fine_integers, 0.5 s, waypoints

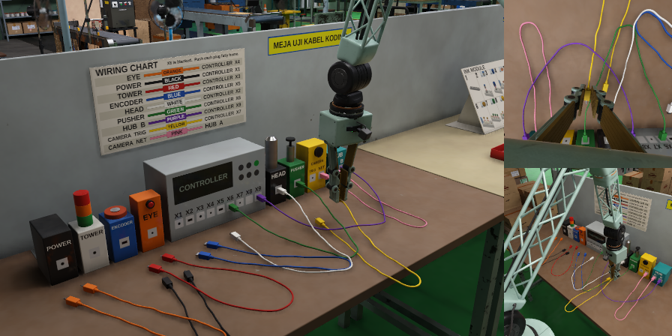R 57 -658 939, -1 -6 -100, 98 -18 0, 15. Base. Camera 1041 233 1540, -56 -74 -37, -79 61 -2
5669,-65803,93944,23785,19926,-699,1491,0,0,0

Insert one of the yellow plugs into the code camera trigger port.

-191,-74904,95894,22696,21244,-612,0,-15,7,0
